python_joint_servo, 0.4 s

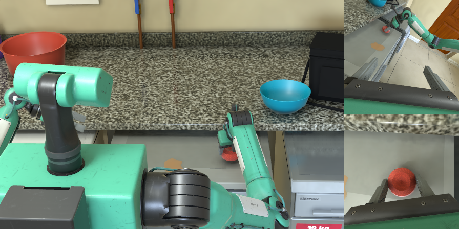R joints 42 31 -23 79 -139 77 -2, 776 -353 48, 53 13 -84, 27 -96 2, 64. L joints 42 28 -16 110 -88 86 -15, 567 109 273, 10 -89 -46, -94 -23 24, 110. Torso joints 630. Camera -921 -344 1119, 87 10 -48, 9 -100 -5
right.servo_j([0.734, 0.542, -0.394, 1.374, -2.433, 1.340, -0.040])
right.gripper.move(0.064)
left.servo_j([0.726, 0.484, -0.281, 1.922, -1.538, 1.505, -0.258])
left.gripper.move(0.110)
torso.move(0.630)

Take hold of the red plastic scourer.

right.servo_j([0.668, 0.519, -0.453, 1.580, -2.440, 1.405, 0.038])
right.gripper.move(0.054)
left.servo_j([0.727, 0.483, -0.281, 1.922, -1.538, 1.505, -0.257])
